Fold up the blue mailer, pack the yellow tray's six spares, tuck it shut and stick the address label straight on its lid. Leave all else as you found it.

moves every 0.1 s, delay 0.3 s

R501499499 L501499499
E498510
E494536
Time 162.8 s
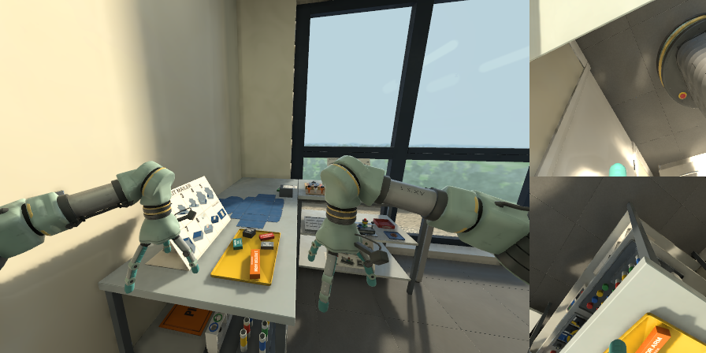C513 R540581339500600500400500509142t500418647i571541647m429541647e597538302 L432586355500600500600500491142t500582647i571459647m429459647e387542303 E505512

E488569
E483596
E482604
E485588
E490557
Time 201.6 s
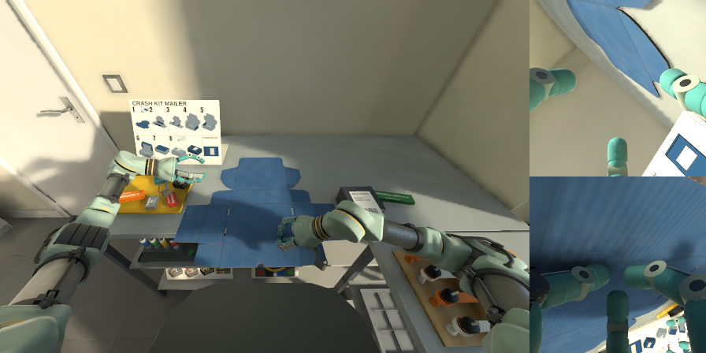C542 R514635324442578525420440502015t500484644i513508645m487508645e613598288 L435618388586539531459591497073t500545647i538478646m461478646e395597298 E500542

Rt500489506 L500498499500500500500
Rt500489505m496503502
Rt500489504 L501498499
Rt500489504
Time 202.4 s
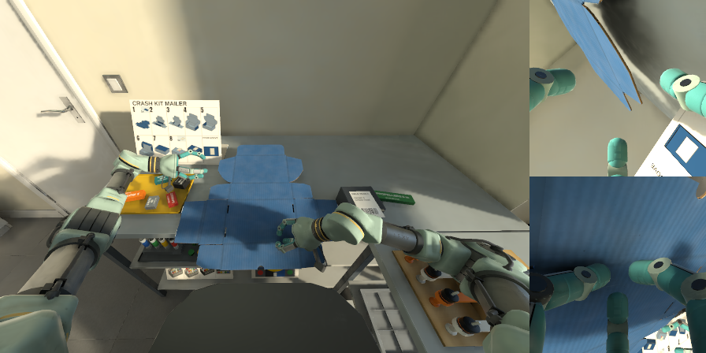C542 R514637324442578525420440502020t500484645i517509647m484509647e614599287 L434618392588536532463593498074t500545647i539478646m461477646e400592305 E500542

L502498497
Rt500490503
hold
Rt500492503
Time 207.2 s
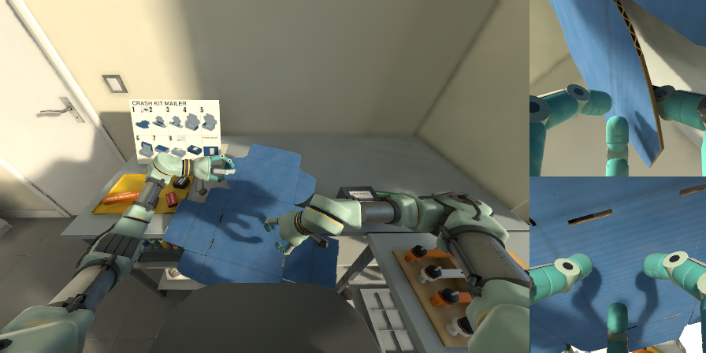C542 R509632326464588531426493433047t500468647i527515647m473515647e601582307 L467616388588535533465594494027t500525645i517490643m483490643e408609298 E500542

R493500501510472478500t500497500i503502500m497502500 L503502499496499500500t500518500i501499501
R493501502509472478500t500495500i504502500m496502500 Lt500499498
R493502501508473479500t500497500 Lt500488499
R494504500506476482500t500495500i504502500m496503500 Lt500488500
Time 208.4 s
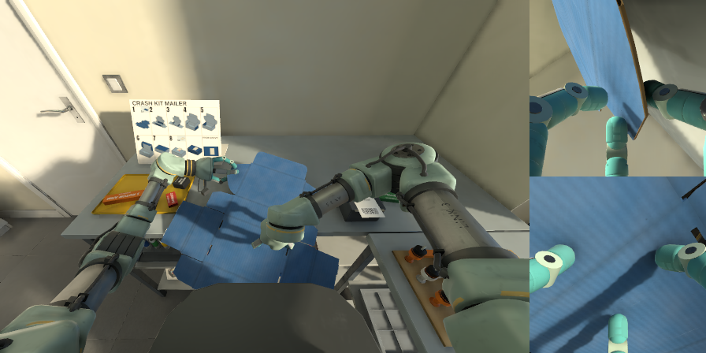C542 R504638327490592537498537407073t500454647i537518645m461523647e574561323 L468618388587536533465593490019t500525645i512493643m488492643e409609299 E500542

R501523501i510515504 L499505495530517504500t500488495i485509492m515509492
R501524502t500503500i511519504 L500504498518510502500t500499501i502500501m498499501
R501525502t500504501i512521505 Lt500503502i508498502
Rt500506501i514524505 Li513497504
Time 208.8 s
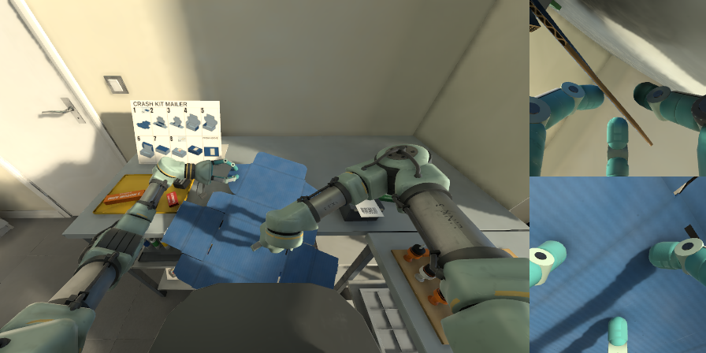C542 R504639327491591540498540408077t500448646i537513643m458524647e572563325 L468620387592531526462587533022t500522646i515489646m485491645e409608302 E500542

Ri515526506 Li511499503
R500500502499500500500t500508501i516528505 L500501502
Rt500508501i518530505 Li507502502
Rt500508501i518530504 Li506503502
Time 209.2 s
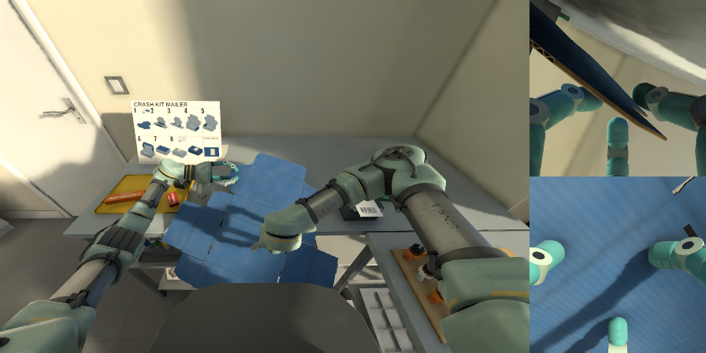C542 R504640328492591541498541409078t500447646i538512642m458524647e571563326 L468621387593529523463582545026t500522646i517487646m482490646e410606304 E500542

Rt500500501 Li504505501
Rt500497500i513518500 Li502506500
R504507498i510513499 Li501507499
Rt500502499i505497499m504497500 L503499498498500500500t500498499i496505498m502501499
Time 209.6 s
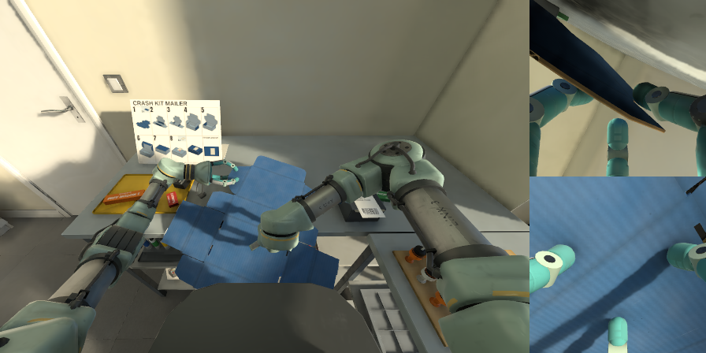C542 R504638327495591541499541409081t500455647i543528648m458524647e569560324 L468621386593529523464582544032t500522646i523484648m481489647e410606301 E500542

Rt500512498i487482499m516491497 L503500497493500500500t500495498i491505496m507504497
Rt500523495i472473496m528484492 L504500495486500501500t500490496i484509493m513508494
Rt500526493i465470493m530483489 L505500492478500502500t500484493i477514487m521512488
Rt500511497i473478494m512493496 L504500491475500502500t500486493i481513488m517510489
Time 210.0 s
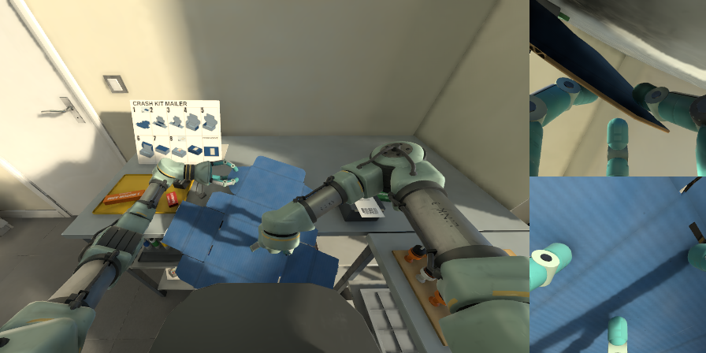C542 R504639326494591540499540408089t500453647i550539647m460523647e570561324 L468621385593529523464582543028t500521646i521488647m482490646e409606302 E500542

Rt500480504i510502502m477514506 L504500491477500501500t500489495i488509493
Rt500475506i527513506m470517509 L503499493483500500500t500486493i486509490m514509490
R501500499501500501500t500476504i532516506m477513505 Lt500483490i482511486m518512485
Rt500485501i530515503 L504501495t500481489i481512485m521513484
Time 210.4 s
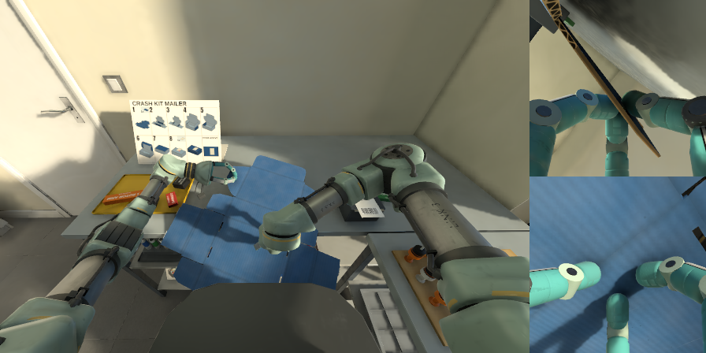C542 R504640326493591540499540408026t500475642i519512641m486508639e570562323 L469621383593535515462590522001t500512643i506496640m495496640e409604303 E500542

R503504501t500495500i525514502 L503501498i480512484
Rt500502500i520511501 Lt500481489
Rt500504500 L502501500t500481488i479513483m521514483
Rt500503500 L502501500
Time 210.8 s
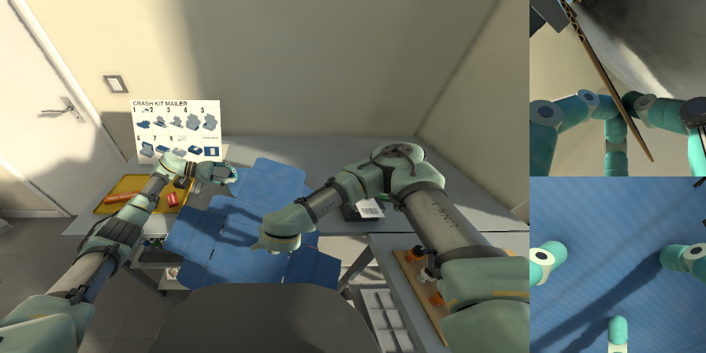C542 R504639326493591541499541409083t500447647i542524646m459524647e570562324 L470621382593536511463592512000t500511643i506496641m495495641e410602305 E500542

Ri512506501 Lt500481488
Rt500501500i511506501
hold
Ri510505501
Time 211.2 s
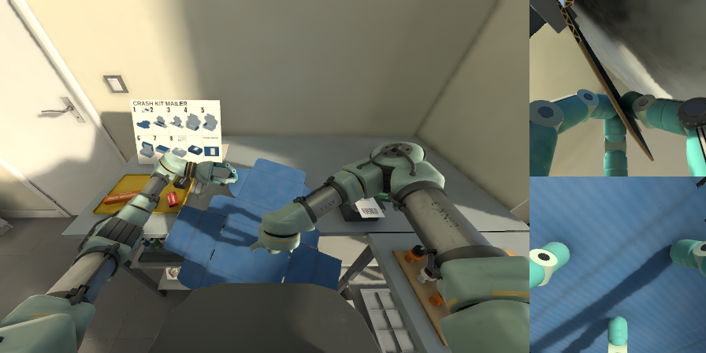C542 R504639326493591541499541409084t500451647i546526646m458524647e570562324 L470622382593536511463592512000t500510643i506495641m496495641e410602305 E500542

Ri509505501
hold
Ri508504502
hold
Ri507504502
Ri507503501
R503504501i507503501
R503502501i506503501
R503498502
R503492502i505502501
R503484501t500497500i508503501m497502500 L501500500
R503475499499500502500 L500498501501499500500
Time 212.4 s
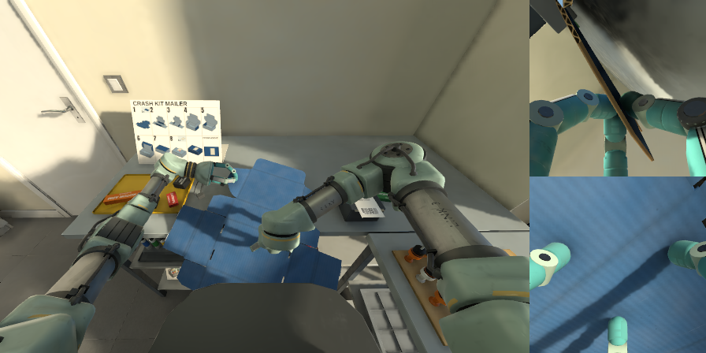C542 R504638326494591540499540408083t500451647i544526647m458524647e570561324 L469622382593536511463592512000t500510643i506496641m496495641e410602305 E500542

R503471497496500501500t500495500i503501499m495503500 L497497503501497499500i478513482
R503476495490500499500i498499499 L494495506502495498500t500480488
R504484493484499498500t500495500i499500499m495503500 L492496508501494497500m521515482
R504491493481499498500t500496500 L492496510502493497500
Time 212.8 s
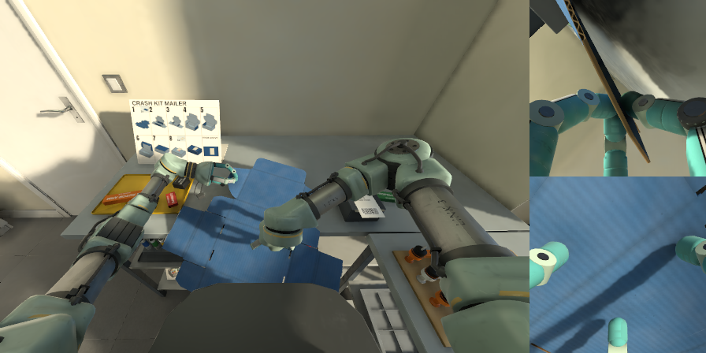C542 R504634326493591540498540408090t500449647i551529648m457525647e571558323 L469622381593536511463592512000t500510643i506496642m496495641e409602304 E500542

R505494493480499498500t500494500i503502500m495503500 L493497510502493496500
R505495493481499498500 L493496510502492497500
R504495493482500498500t500494500i504503500m495503500 L492497509502492497500
R503496494485500498500t500496500 L492497509502492497500
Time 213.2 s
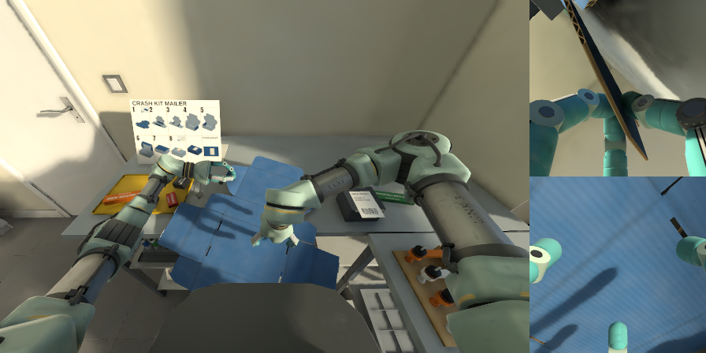C542 R505628324494596529499529404096t500444647i550529647m452528647e576554323 L467621384593533516465593511000t500510643i506496642m496495642e409603304 E500542

R502497495489500499500t500495500i505503500m495503500 L492497509502492497500
L493497509502493497500
Rt500495500i505502500m495503500 L493498509502493497500t500480487
L494499508502493498500
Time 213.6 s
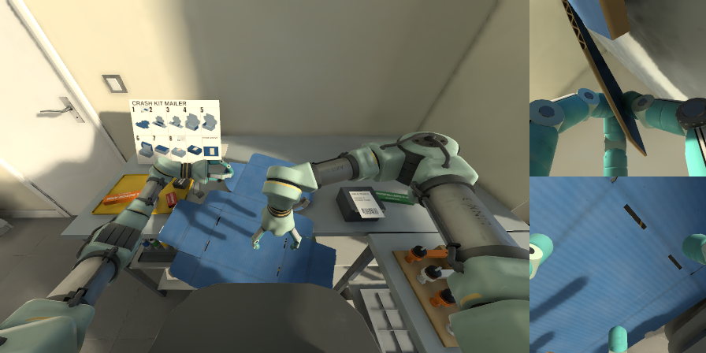C542 R507627321496600504500504400109t500437647i554531647m446531647e578555322 L464621388592528526468594510000t500510644i506496642m496495642e409605302 E500542

Rt500495500i505503500m495503500 L495499506502494498500
Rt500496500 L497498503501495499500
L498498502
hold
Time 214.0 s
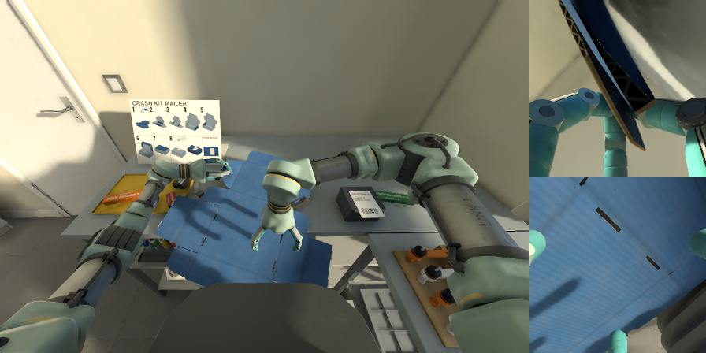C542 R507626321497600499501499400120t500432647i559534647m441534647e578555322 L461620392591524534471595510000t500510644i506496642m497496642e409606301 E500542

hold
L501498499501499500500
hold
hold
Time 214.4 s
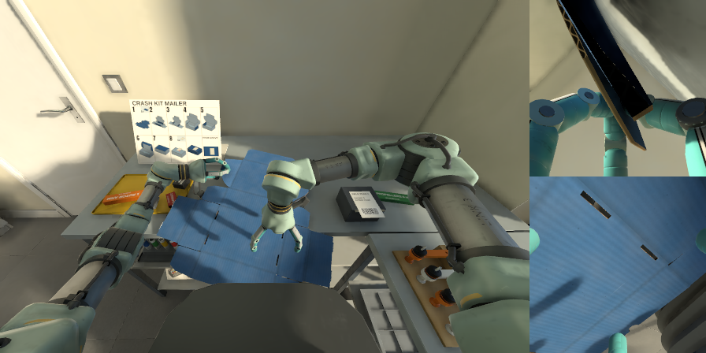C542 R507626321497600499501499400128t500428647i562536647m438536647e578555322 L460620394590523538472595510000t500510644i506496642m497496642e409607301 E500542

hold
hold
hold
L503498498
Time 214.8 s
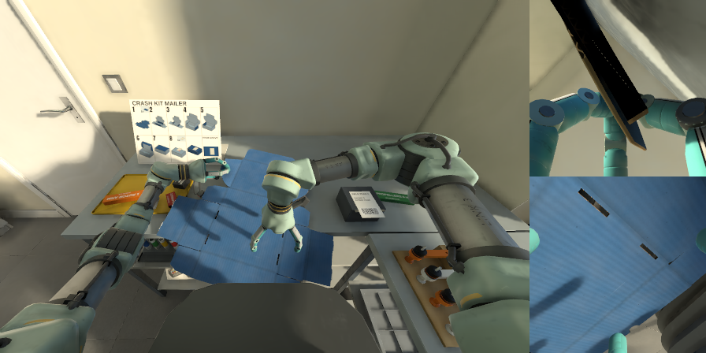C542 R507626321497600499501499400128t500428647i562536647m438536647e578555322 L460620394590522538472595510000t500510644i506496642m497496642e409607300 E500542

R502499498
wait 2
R501499499
hold
Rt500499500m499501500
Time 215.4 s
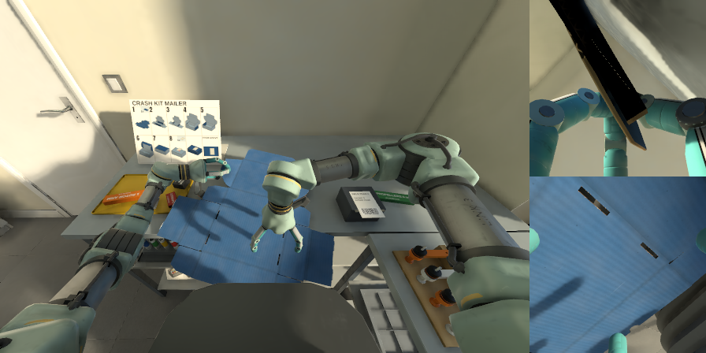C542 R507626320497600499501499400128t500428647i563536647m438536647e578555322 L460620394590522538472595510000t500510644i506496642m497496642e409607300 E500542

R504496502
R509492505499501500500t500497500i503501500m497502500
R520493514499503500500
R531496521498504499500t500497500i503502500m497501500
R539501527497505499500t500497500i503502500m498501500
R542502530497506500500m498501500
R542502530497506500500t500497500i503502500m497502500
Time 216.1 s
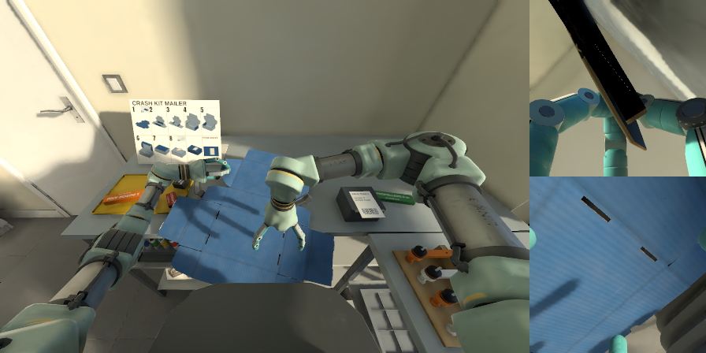C542 R510625322497600498500498400134t500425647i565537647m435538647e581554321 L461620394590522538472595510000t500510644i506496642m497496642e410607300 E500542

R542502530497506500500
R538506526497505499500t500497500i502501500m497501500
R532511523498504499500
R520517514
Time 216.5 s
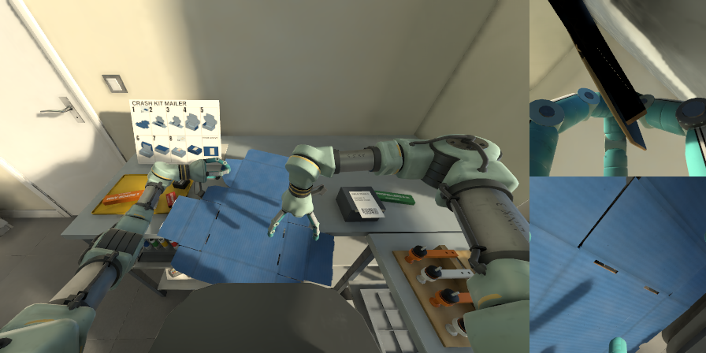C542 R523626332497600495493495400142t500421647i569540647m432540647e592553317 L460620394590522538472595510000t500510644i506496642m497496642e409607300 E500542

R510520507500501500500
R503518501e498510501
R500514500e496507502
R497506505 L500498499
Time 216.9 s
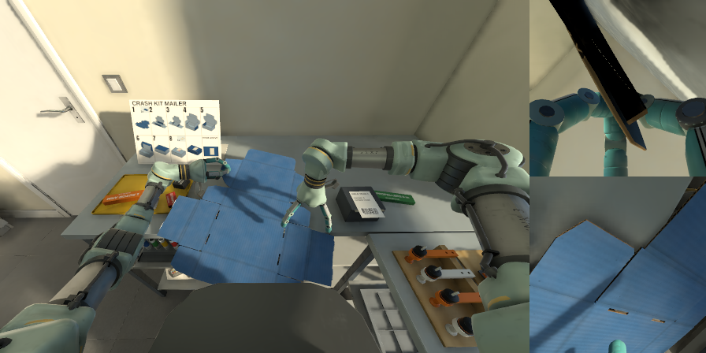C542 R535629341497600492488492401142t500418647i571541647m429541647e597555314 L460620394590522538472595510000t500510644i506496642m497496642e409607300 E500542

R495501512 L499499500
R496496517 L498499501
R498494518 L497499502
R501493518 L497499503
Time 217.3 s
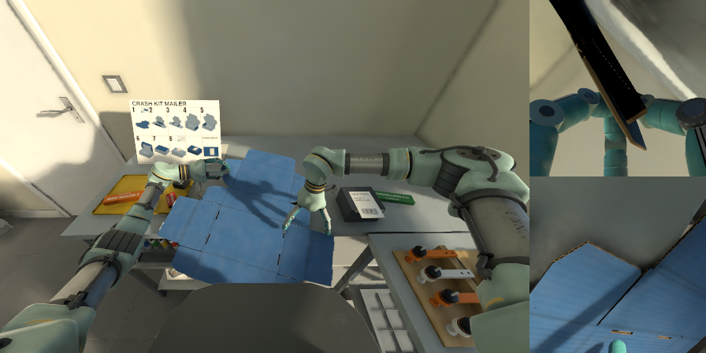C542 R535635342497600492488492401142t500418647i571541647m429541647e597558314 L460620394590522538472595510000t500510644i506496642m497496642e409608300 E500542

R502493517 L497499503500499501500
R502493518 L498499503500498500500
R502493519 L497499503
R502493519 L497499503500498500500
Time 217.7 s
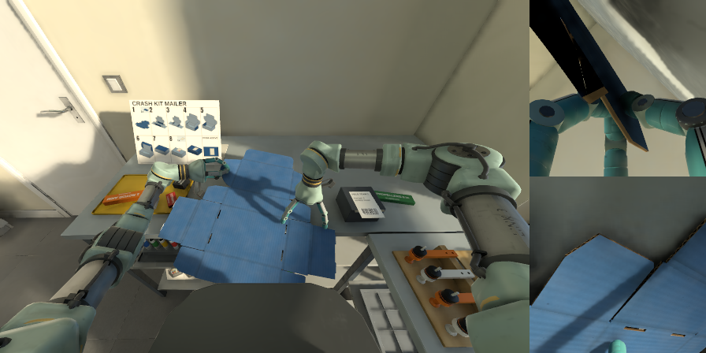C542 R534634348497600492487492401142t500418647i571541647m429541647e593557316 L459621395590522539472595510000t500510644i506496642m496496642e410606301 E500542

R501494519 L497499503500498501500
R501494519 L497499502500497501500
R501494520 L497499502
R501494519 L497499502500497500500
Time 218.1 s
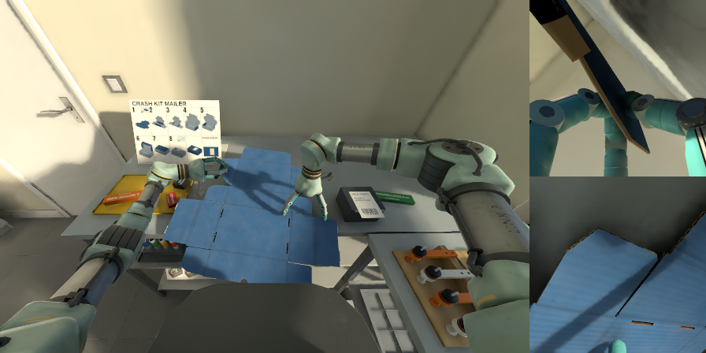C542 R535632355497600492487492401142t500418647i571541647m429541647e591556317 L458621397589522540472596509000t500510644i506496642m496496642e410605302 E500542

R500495518t500499499 L497499502500497500500
R500495515 L498499501
R500496513 L499499501500498501500
R500496509 L499499500500498501500
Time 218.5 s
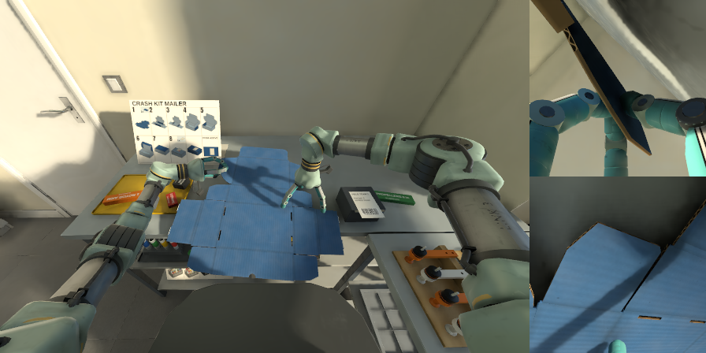C542 R535631362497600492488492401142t500418647i571541647m429541647e586555319 L457621398588522543471595509000t500510644i506496642m496496642e410605302 E500542

R500497507t500499500 L500498500
L500498499500499500500
hold
hold
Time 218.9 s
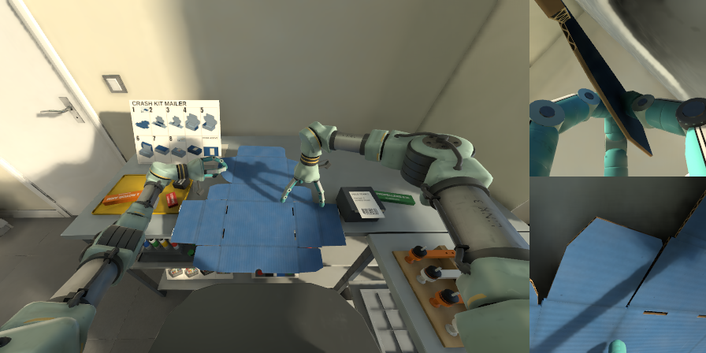C542 R535630367497600492487492401142t500418646i571541647m429541647e583555320 L456622399586523545471595508000t500510644i506496642m496496642e410606301 E500542

hold
R501493497
R500488494
R496482485
R490481474501499500500
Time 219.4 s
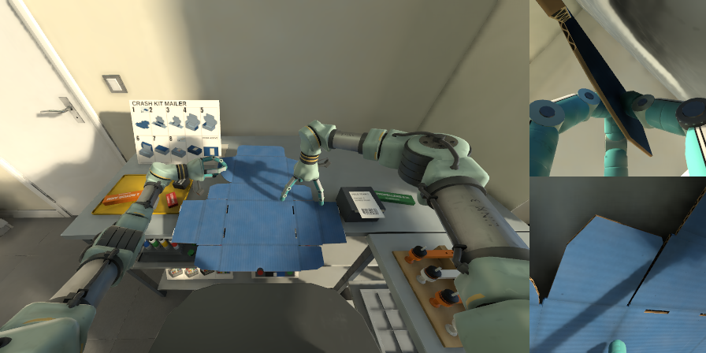C542 R535629368497600492487492401142t500418646i571541647m429541647e582555320 L456622399586522546471595507000t500510644i506496642m496496642e410606301 E500542

R481487460502498500500t500501500
R474497449502496500500 L500498498
R468505442502495500500
R467507440502495500500
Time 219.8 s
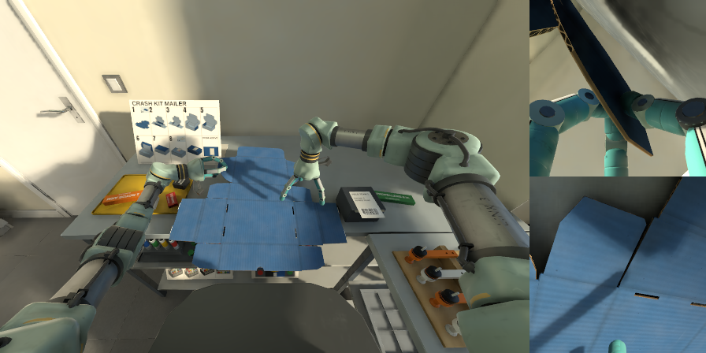C542 R534625365497600493488492401142t500417646i571541647m429541647e584551319 L456622399586522546471595507000t500510644i506496642m496496642e410606301 E500542

R467507440502496501500
R467507440502496501500
R467507441502496501500
R467508443502495500500
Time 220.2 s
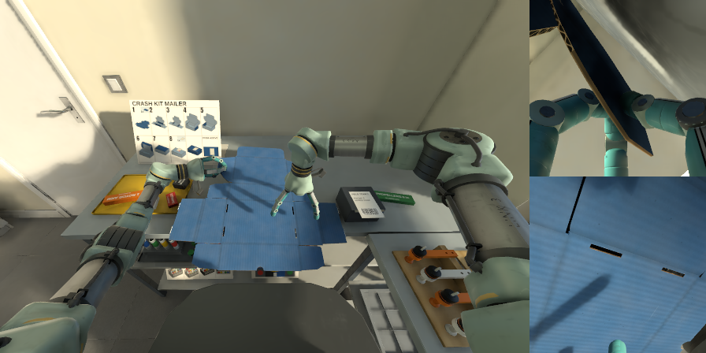C542 R524625347498600496493495400142t500418646i571541647m429541647e587551319 L456622399586522546471595507000t500510644i506496642m496496642e410606301 E500542

R473516452
R479523463501497500500
R489526479
R495523490
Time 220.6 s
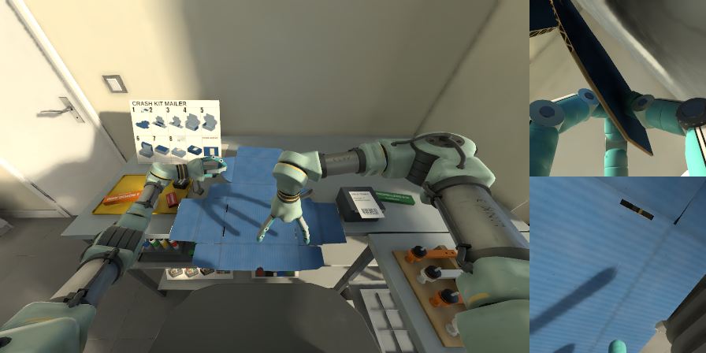C542 R512628327497600499498499400142t500418646i571541647m429541647e582554320 L456622399586522546471595507000t500510644i506496642m496496642e410606301 E500542

R500517497
R501514498
R501514499t500503502
R501515499t500504503
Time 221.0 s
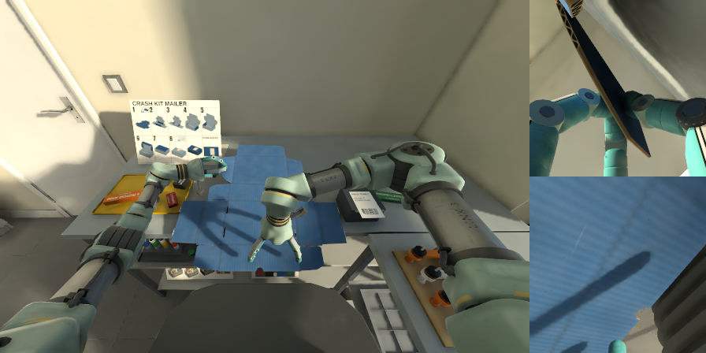C542 R507635318498600500500500400142t500418646i571541647m429541647e576561322 L456622400586522546471595507000t500510644i506496642m496496642e410606302 E500542

R501515500t500506503
R501515501t500507503
R502514501t500509504i500501500
Rt500509504
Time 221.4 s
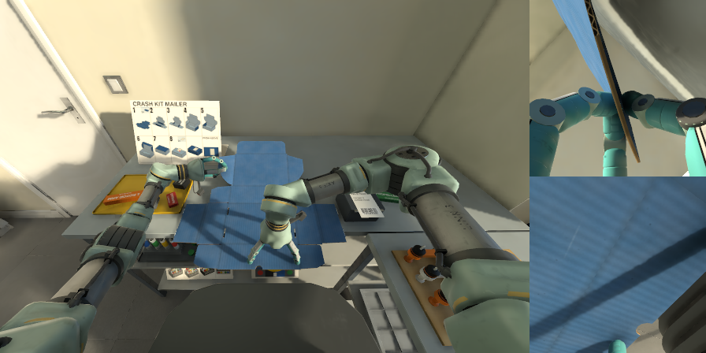C542 R506638318497600504499504400142t500413645i571541647m429541647e575563323 L456622400586522546471595508000t500510644i507497642m497495642e410606303 E500542

Rt500510504
Rt500511504
Rt500511504
Rt500512504 L500499500
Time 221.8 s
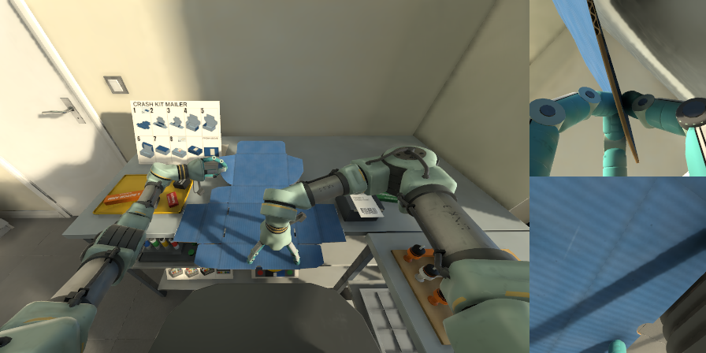C542 R506639319497600507499507400142t500414645i572541647m429541647e575563324 L456622400586522546471595508000t500510644i507498642m497495642e411606303 E500542

Ri499499500
Rt500512504
Rt500513505 L500499500
Ri499498501
R502512499490498500500t500514505i498497501
R502511499489498500500 Lt500483489i480510485m517513485
Rt500515505 Lt500492496i491505494m508506494
R502511499488499500500 Lt500501500i500499500m499500500
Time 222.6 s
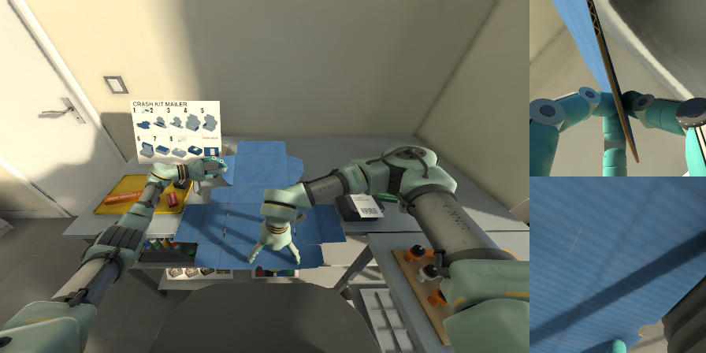C542 R506639319497600508499508400142t500415646i572542646m429541647e575563323 L456622400586522546471595508000t500510644i507498642m497495642e411606303 E500542

R502511499488498500500t500516505i498497502 L502498499500501501500t500502500i501499500m498499500
R502510499488498500500 L504498497501502501500t500499499i499499500m500499500
R502511498489498500500t500516505i498496502 L508498493502504502500t500498499i500499500m500499500
R502511498t500517505 L510499491503506503500t500499499i501499500m499499500
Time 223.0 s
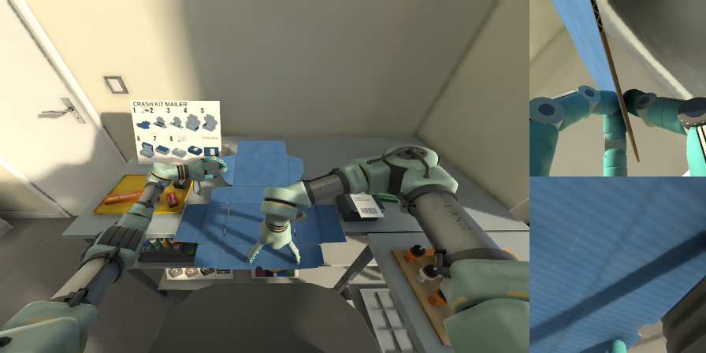C542 R506639319497600506499506400142t500416646i571542646m429541647e575563323 L456622400586523546471595507001t500512645i508498642m497496642e410606303 E500542

Ri498495502 L515500486504508504500t500501499i502498500m498498500
L519501483505510506500t500499498i501499499m499499499
Rt500517505 L522501479506512507500t500503499i505496502m492496502
Ri497495502 L522500478507513507500t500503500i506495503m491497503
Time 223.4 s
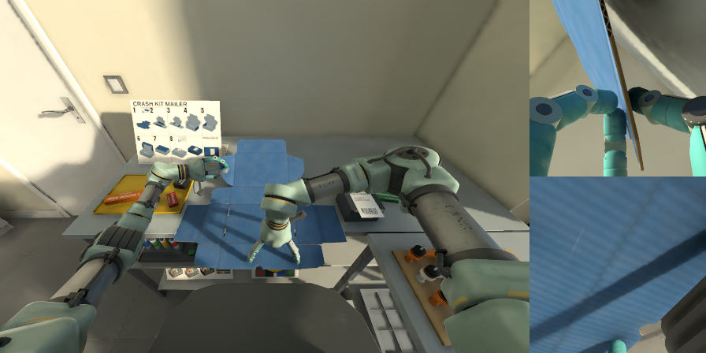C542 R506638319497600503499503400142t500417646i572542646m429541647e576563323 L458622398587524543469594511007t500516645i510497643m494494642e410606302 E500542

L522500478507513507500t500506500i508494503m489496503
L522500479507513507500t500503500m492497502
L517497481514514506500t500501500i504497501m495498502
Rt500518506 L509492484523516504500t500501500i501499501
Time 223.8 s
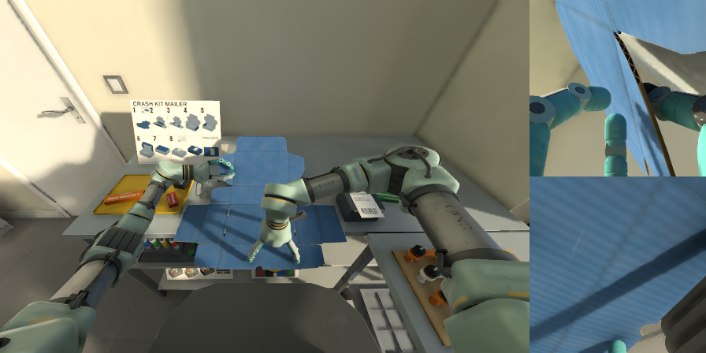C542 R506638319497600503499503400142t500417646i572542647m429541647e576563323 L465622391590528532464590523021t500523646i515492645m487491644e410607302 E500542

Ri497495502 L502488486532517502500t500493498i494503498m505504498
Ri497494501 L500487487535518501500t500482494i482510491m517510491
L500486484536517499500t500472488i473515482m527516482
Rt500518505 L500484481535516498500t500475487i476514482m524514482
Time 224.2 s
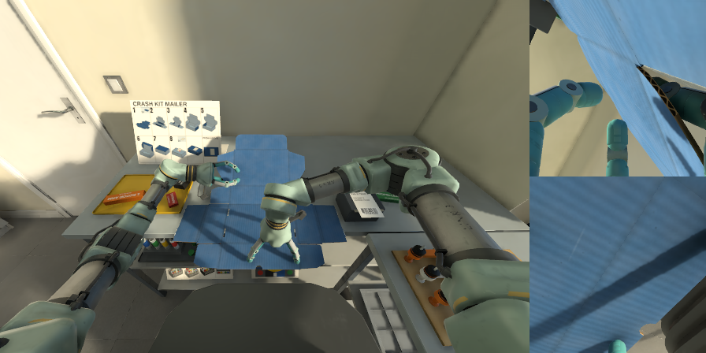C542 R506638319497600503499503400142t500417646i571541647m429541647e575563323 L469622385593529522464581546034t500531647i519489646m481489646e409607301 E500542

Ri497497501 L500484476535513497500t500506504i514491508m487491508
L499484472536511497500t500509506m486490508
Rt500518505i498498502 L500486468537509498500t500509506i514490507e490518479
L500489465537508500500t500503502
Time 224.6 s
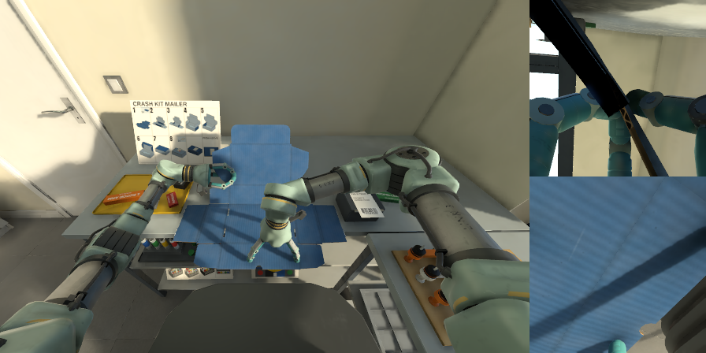C542 R506638319497600503499503400142t500417647i571539646m429541647e576562323 L469617379597520514477554581001t500515642i505499638m494499639e407606301 E500542

L501493463537507502500t500499500
L501496462537506502500t500496499i500499500m500499500
Ri498498501 L500501462537505502500t500495498
Ri498499501 L500505462537505502500t500494497
